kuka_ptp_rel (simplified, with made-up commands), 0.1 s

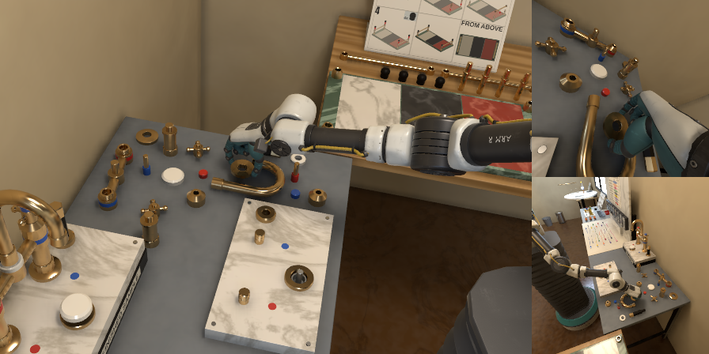R joints 11 46 51 37 -36 16, 398 -685 36, 3 -2 -100, 79 -61 3, 32, tips 15 13 124, 15 77 125, 6 45 63, -10 43 56, -22 42 51. Torso joints 453. Base. Camera 504 299 938, -12 -72 -69, -99 9 8

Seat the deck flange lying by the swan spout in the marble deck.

PTP_REL {A1 -0.43, A2 0.27, A3 0.60, A4 0.07, A5 -0.19, A6 0.41}
GRIP(16.9)
